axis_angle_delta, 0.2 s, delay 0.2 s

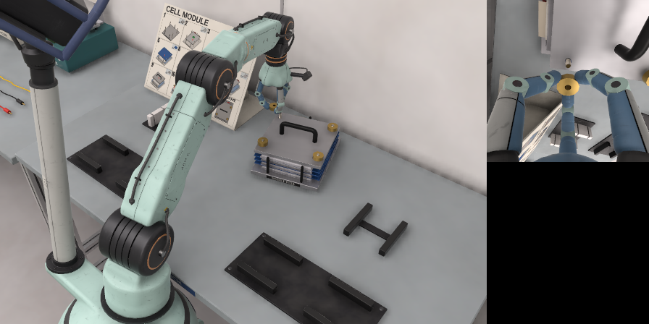R 583 114 120, 0 0 -100, -100 6 0, 23, tips 0 -19 146, 16 10 146, -18 11 146. Base. Camera -404 -634 991, 56 50 -66, 65 -76 -2

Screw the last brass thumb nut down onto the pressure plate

position: 0.6 -1.5 -0.5; gripper: 0.8; thumb: 0.0 0.9 -0.4; index: -1.3 -0.6 -0.6; middle: 1.3 -0.8 -0.7
base: 0.0 0.0 0.0
